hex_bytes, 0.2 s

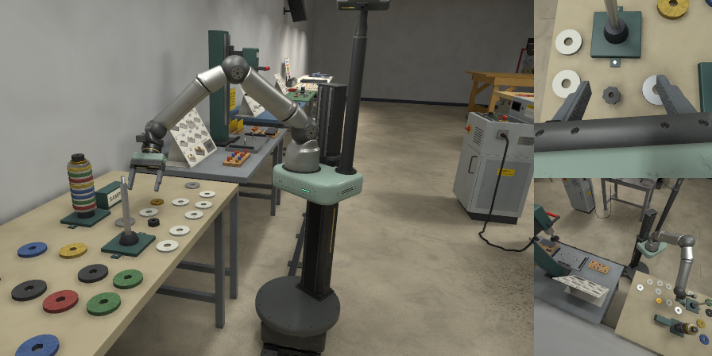R -411 463 1196, -6 76 -64, -99 0 10, 84. Base. Camera 601, 1 33 94, 100 -3 0

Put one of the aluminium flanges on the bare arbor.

7308E88CC6CD87D9553C8800800800
